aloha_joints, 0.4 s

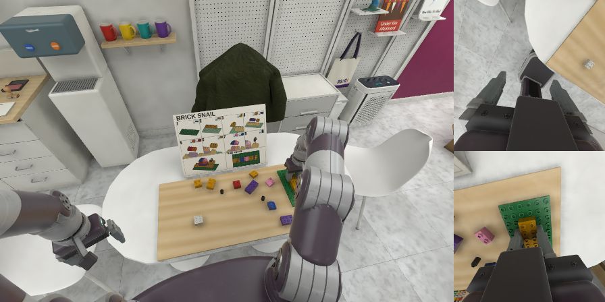R joints 33 57 17 72 0 34 -30, 457 -448 35, 0 0 -100, -6 -100 0, 31. L joints 20 -6 17 138 0 31 0, 263 264 237, 0 0 -100, 34 -94 0, 94. Torso joints 672. Base. Camera 15 -18 817, 65 -17 -74, -25 -97 0
[0.349, -0.109, 0.292, 2.408, 0.003, 0.549, -0.008, 1.00, 0.578, 0.993, 0.297, 1.261, 0.000, 0.588, -0.520, 0.33, 0.672, 0.000, 0.000, 0.000]

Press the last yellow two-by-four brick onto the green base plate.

[0.351, -0.112, 0.289, 2.408, 0.003, 0.554, -0.010, 1.00, 0.575, 0.976, 0.305, 1.278, -0.001, 0.578, -0.516, 0.48, 0.672, 0.000, 0.000, 0.000]
